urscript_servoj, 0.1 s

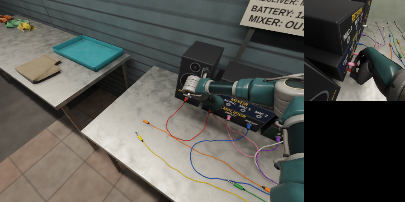R joints 88 40 -118 82 -119 96 5, 588 -352 101, 41 -30 -86, -59 -81 0, 2, tips 18 34 106, 18 57 108, 7 45 63, -10 43 55, -22 42 51. Torso joints 713. Base. Camera 133 -8 652, 67 -3 -74, -5 -100 0
servoj([1.5445, 0.6941, -2.0594, 1.4229, -2.0739, 1.6789, 0.0821])
rq_move(249)
set_thumb([0.018, 0.034, 0.106])
set_index([0.018, 0.057, 0.108])
set_middle([0.007, 0.045, 0.063])
set_ring([-0.010, 0.043, 0.055])
set_little([-0.022, 0.042, 0.051])
set_torso([0.713])
set_base([0.000, 0.000, 0.0000])

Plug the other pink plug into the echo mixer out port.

servoj([1.5463, 0.6950, -2.0588, 1.4242, -2.0729, 1.6805, 0.0820])
rq_move(255)
set_thumb([0.020, 0.042, 0.103])
set_index([0.019, 0.050, 0.104])
set_ring([-0.011, 0.043, 0.056])
set_little([-0.021, 0.041, 0.052])
set_base([0.000, 0.000, -0.0003])
